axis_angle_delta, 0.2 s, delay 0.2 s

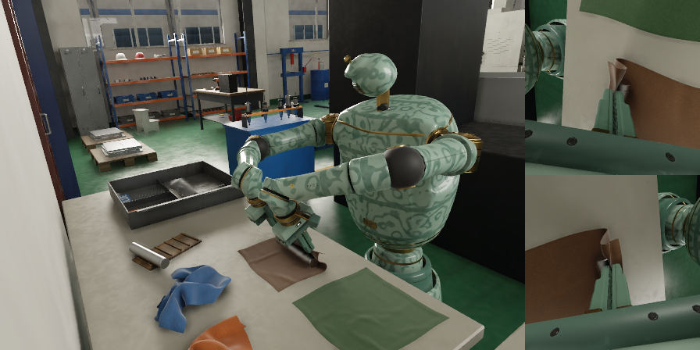R 489 -74 65, -45 0 -89, -89 1 45, 2. L 491 75 68, -46 0 -89, 89 -1 -46, 2. Base. Camera 1013 736 570, -48 -81 -32, -85 53 -7

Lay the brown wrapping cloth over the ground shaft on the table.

right position: 1.6 0.0 -1.6; rotation: 0.00 1.00 0.00 5.8; gripper: 0.4
left position: 1.6 0.0 -1.8; rotation: 0.04 1.00 0.00 5.8; gripper: 0.5
base: 0.0 0.0 0.0
